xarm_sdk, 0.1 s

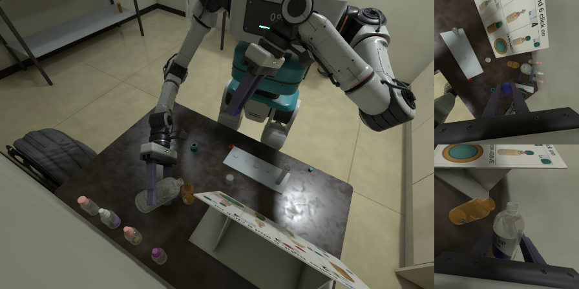R 658 -145 93, 83 45 -34, 48 -26 83, 62. L 412 -23 309, 37 -28 -89, 85 -28 45, 26. Base. Camera 828 73 695, -58 -19 -79, -38 92 6
right.set_servo_cartesian([658.0, -144.9, 93.2, 112.2, -25.7, 108.2])
right.set_gripper_position(413)
left.set_servo_cartesian([411.9, -23.4, 309.5, 153.2, 7.5, 67.7])
left.set_gripper_position(171)
base.move(0.0, 0.0, 0.0)

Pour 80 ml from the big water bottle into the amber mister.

right.set_servo_cartesian([658.5, -141.8, 89.2, 111.1, -20.4, 110.7])
right.set_gripper_position(379)
left.set_servo_cartesian([411.6, -23.3, 309.7, 153.2, 7.5, 67.7])
left.set_gripper_position(136)
base.move(-0.2, 0.0, 0.0)
